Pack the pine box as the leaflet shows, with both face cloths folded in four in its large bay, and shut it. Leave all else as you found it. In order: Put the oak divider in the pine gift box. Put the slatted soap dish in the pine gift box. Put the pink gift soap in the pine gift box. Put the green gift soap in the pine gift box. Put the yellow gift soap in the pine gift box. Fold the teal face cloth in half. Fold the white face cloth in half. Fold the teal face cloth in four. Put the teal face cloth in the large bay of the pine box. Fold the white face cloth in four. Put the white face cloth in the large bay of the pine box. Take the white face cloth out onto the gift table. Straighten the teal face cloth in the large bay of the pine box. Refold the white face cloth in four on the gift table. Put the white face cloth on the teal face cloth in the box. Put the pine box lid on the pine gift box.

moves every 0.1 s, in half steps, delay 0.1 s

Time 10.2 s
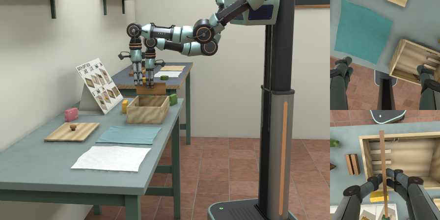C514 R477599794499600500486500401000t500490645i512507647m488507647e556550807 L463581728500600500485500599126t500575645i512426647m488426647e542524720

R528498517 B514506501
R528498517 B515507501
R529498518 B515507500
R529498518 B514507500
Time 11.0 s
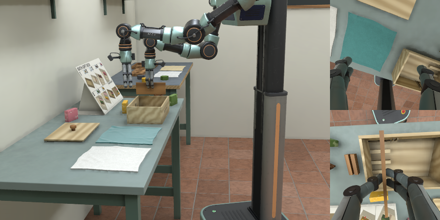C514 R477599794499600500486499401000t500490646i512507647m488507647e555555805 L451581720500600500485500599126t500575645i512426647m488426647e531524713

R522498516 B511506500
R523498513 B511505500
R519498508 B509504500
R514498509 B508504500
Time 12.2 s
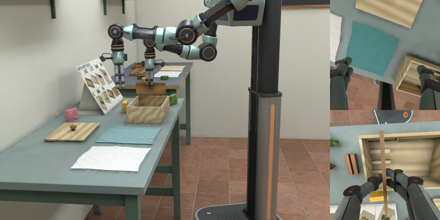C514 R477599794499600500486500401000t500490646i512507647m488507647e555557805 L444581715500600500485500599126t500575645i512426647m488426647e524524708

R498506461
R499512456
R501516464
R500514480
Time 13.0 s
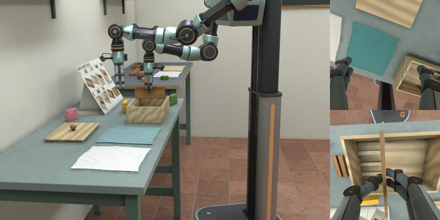C514 R476602784499600500486500401000t500490646i512507647m488507647e555556795 L444581715500600500485500599126t500575645i512426647m488426647e524524708

hold
R502500499
R501504502
R501506502
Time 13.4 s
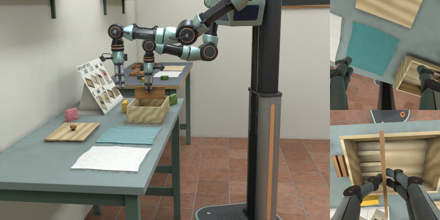C514 R476603784499600500486500401000t500490646i512507647m488507647e555556796 L444581715500600500485500599126t500575645i512426647m488426647e524524708

R503508500
R503510500
R503510500
R503510500
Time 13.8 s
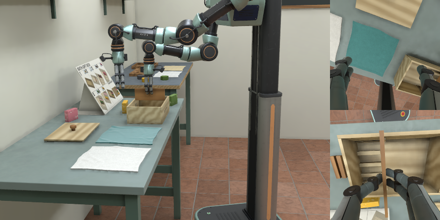C514 R476605784499600500486500401000t500490646i512507647m488507647e555556796 L444581715500600500485500599126t500575645i512426647m488426647e524524708

R503510500
R503510500
R503508500
R503508500
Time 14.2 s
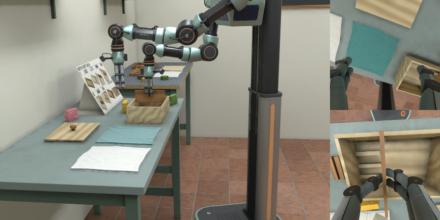C514 R476608784499600500486500401000t500490646i512507647m488507647e555556796 L444581715500600500485500599126t500575645i512426647m488426647e524524708

R503508500
R503508500
R503508500
R503510500
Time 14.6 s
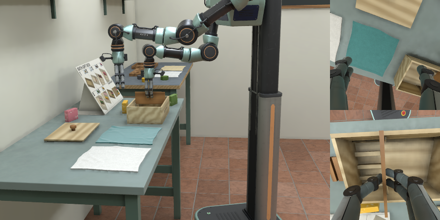C514 R476610784499600500486500401000t500490646i512507647m488507647e555556797 L444581715500600500485500599126t500575645i512426647m488426647e524524708

R502510499
R503510498
R503510498
R504510499
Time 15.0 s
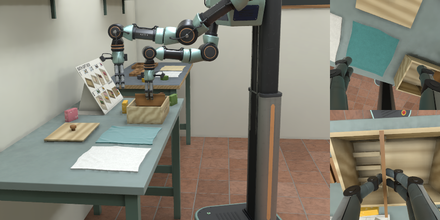C514 R476613784499600500486500401000t500490646i512507647m488507647e555556797 L444581715500600500485500599126t500575645i512426647m488426647e524524708

R503510500
R502510499
R502510499
R502508499
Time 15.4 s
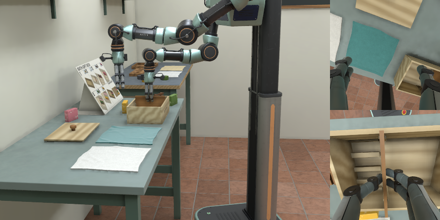C514 R476615784500600500486500401000t500490646i512507647m488507647e555556797 L444581715500600500485500599126t500575645i512426647m488426647e524524708

R502508499
R502508499
R502508499
R501508502
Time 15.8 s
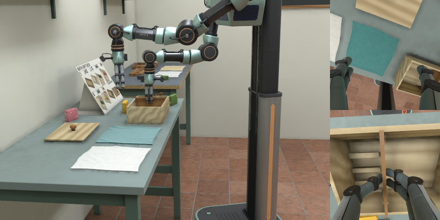C514 R476618784499600500486500401000t500490646i512507647m488507647e555556797 L444581715500600500485500599126t500575645i512426647m488426647e524524708

R503510500
R503510500
R503508500
R503508500
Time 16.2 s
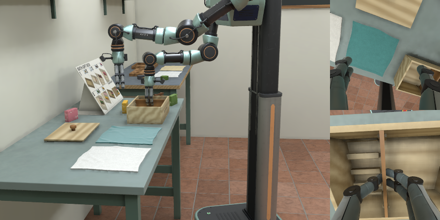C514 R476620784499600500486500401000t500490646i512507647m488507647e555556798 L444581715500600500485500599126t500575645i512426647m488426647e524524708

R502510499
R502510499
R500508500
R501508502
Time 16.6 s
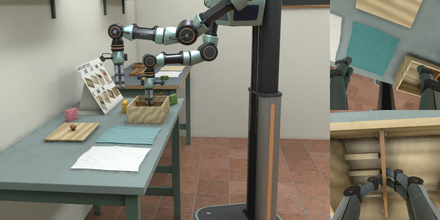C514 R476623784499600500486500401000t500490646i512507647m488507647e555556798 L444581715500600500485500599126t500575645i512426647m488426647e524524708

R503510500
R503508500
R503498500
hold
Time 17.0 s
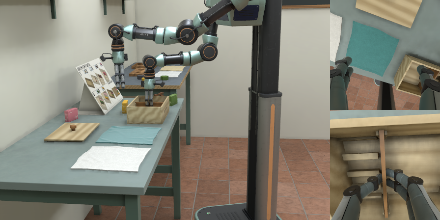C514 R476624784499600500486499401000t500490646i512507647m488507647e554556798 L444581715500600500485500599126t500575645i512426647m488426647e524524708

hold
hold
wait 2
Rt500511495i500490495m500490495
Rt500503499i500497499m500497499
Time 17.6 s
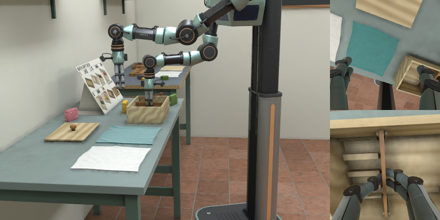C514 R476624785499600500486500401001t500489646i512507647m488507647e555556798 L444581715500600500484500599126t500575645i512426647m488426647e524524708

Rt500499500i500501500m500501500
Rt500498500i500502500m500502500
Rt500497500i500503500m500503500
Rt500496500i500505500m500505500
Rt500491500i500510500m500510500
Rt500494500
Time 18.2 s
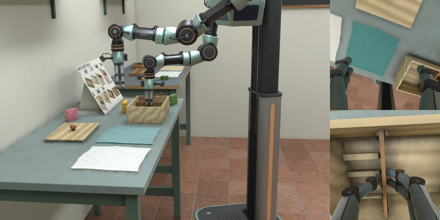C514 R476624785499600500486500401008t500486646i512511647m488511647e555556798 L444581715500600500485500599126t500575645i512426647m488426647e524524708

Ri500506500m500506500
hold
hold
hold
R500474500
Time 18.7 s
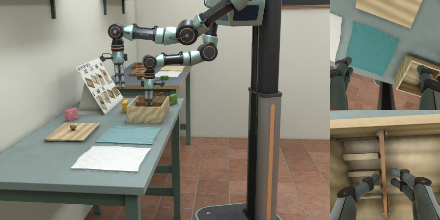C514 R476624785499600500486500401022t500480646i512519647m488519647e555556798 L444581715500600500485500599126t500575645i512426647m488426647e524524708

R500448503
R504428515502494499500
R509424531502484499500
R513440553500474500500
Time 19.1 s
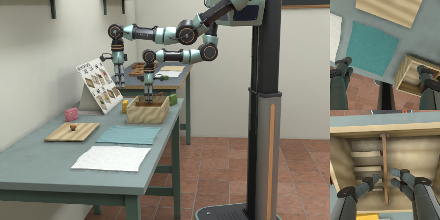C514 R476614786499600500488500401022t500480646i512519647m488519647e555556799 L444581715500600500485500599126t500575645i512426647m488426647e524524708

R516460571500468500500
R518482579502466499500
R515496582502464499500t500499500i500501500m500501500
R513500583499464498500
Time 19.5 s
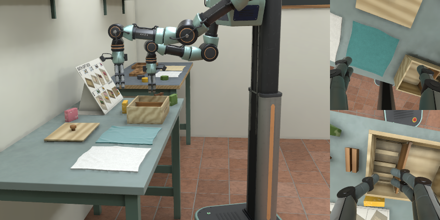C514 R479605800499600500510500401022t500480646i512519647m488519647e557557812 L444581715500600500485500599126t500575645i512426647m488426647e524524708

R514498585500464500500t500498500i500502500m500502500
R520496585500464500500
R521494587500464500500m500502500
R519494588500464500500
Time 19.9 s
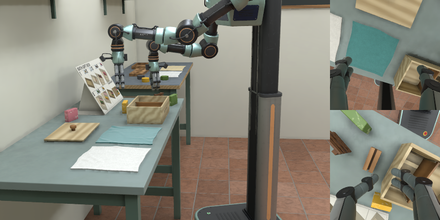C514 R481605819500600500537500407025t500478646i512521647m488521647e560553834 L444581715500600500485500599126t500575645i512426647m488426647e524524708

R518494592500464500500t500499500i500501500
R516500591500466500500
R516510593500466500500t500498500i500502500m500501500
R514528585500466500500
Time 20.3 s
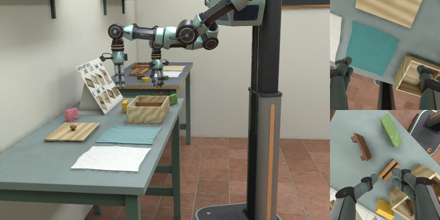C514 R485605839500600500561500421027t500477646i512522647m488522647e563542856 L444581715500600500485500599126t500575645i512426647m488426647e524524708

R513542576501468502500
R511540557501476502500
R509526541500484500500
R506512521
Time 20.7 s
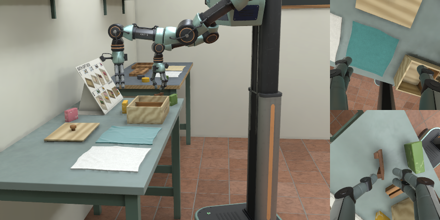C514 R487613855500600500577500436030t500476646i512523647m488523647e564535864 L444581715500600500485500599126t500575645i512426647m488426647e524524708

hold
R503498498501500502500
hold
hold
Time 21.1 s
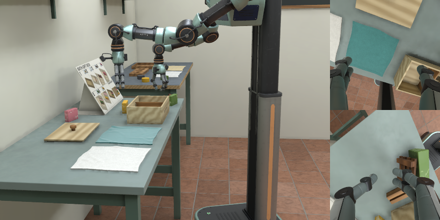C514 R488615858500600500579500439030t500476646i512523647m488523647e564534865 L444581715500600500485500599126t500575645i512426647m488426647e523524707

R504494492m500501500
R505490484i500501500
R509490473
R513492467t500499500m500501500
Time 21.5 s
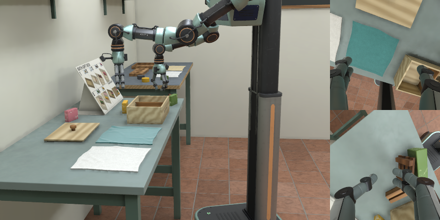C514 R488614857500600500579500439030t500476646i512523647m488523647e565534865 L444581715500600500485500599126t500575645i512426647m488426647e524524708

R513494465
R512492463t500498500i500501500m500501500
R511494464
R509496463t500499499m500501499
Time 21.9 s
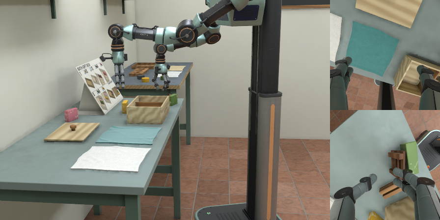C514 R490613850499600500579501439032t500475646i512524647m488524647e567536863 L444581715500600500485500599126t500575645i512426647m488426647e524524708

R506498465
R503500465500498500500t500499500i500501500m500501500
R505504466500496500500t500499500m500501500
R504508469500496500500
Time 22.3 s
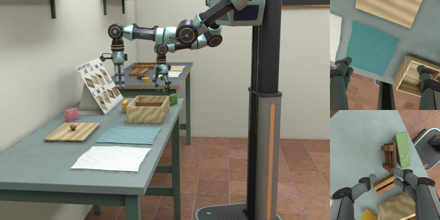C514 R491613842500600500580500439034t500474645i512525647m488525646e569540858 L444581715500600500485500599126t500575645i512426647m488426647e523524708

R505508476500496500500
R504504482
R504500489500498500500
hold
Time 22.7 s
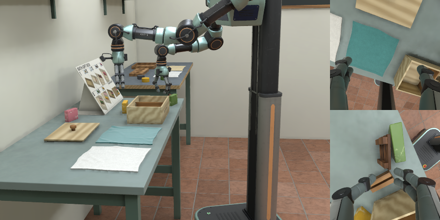C514 R492615837500600500581500441035t500473645i512526647m488525646e569544852 L444581715500600500485500599126t500575645i512426647m488426647e523524708

hold
hold
R502500499
R504502499
R504506499
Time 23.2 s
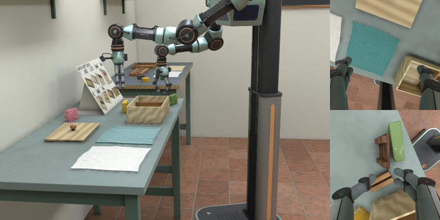C514 R492615836500600500581500442035t500473645i512526647m488525646e569544852 L444581715500600500485500599126t500575645i512426647m488426647e523524708

R506508501
R506508501
R504508499
R503508500
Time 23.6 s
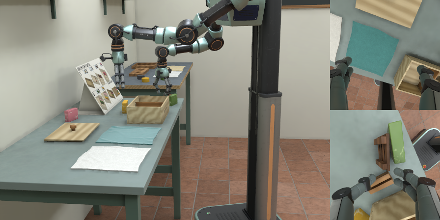C514 R492617837500600500581500442035t500473645i512526647m488525646e570545852 L444581715500600500485500599126t500575645i512426647m488426647e523524708

R502508499
R502508499
R503508500
R503508500
